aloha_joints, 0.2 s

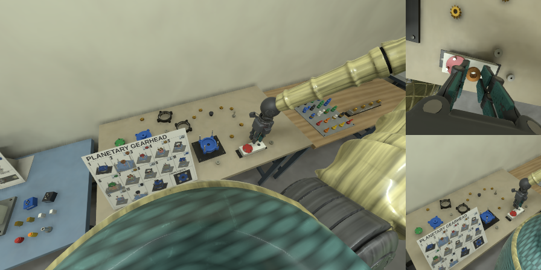R joints 152 61 -12 129 -96 -41 49, 465 -480 104, 1 -1 -100, -5 -100 0, 26. Torso joints 799. Base. Head -21 53. Camera 118 -28 788, 55 -22 -80, -37 -93 0
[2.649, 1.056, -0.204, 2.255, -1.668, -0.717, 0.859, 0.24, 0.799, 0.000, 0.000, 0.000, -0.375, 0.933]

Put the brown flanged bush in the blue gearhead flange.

[2.570, 1.016, -0.061, 2.287, -1.653, -0.749, 0.951, 0.00, 0.798, 0.000, 0.000, 0.000, -0.374, 0.932]
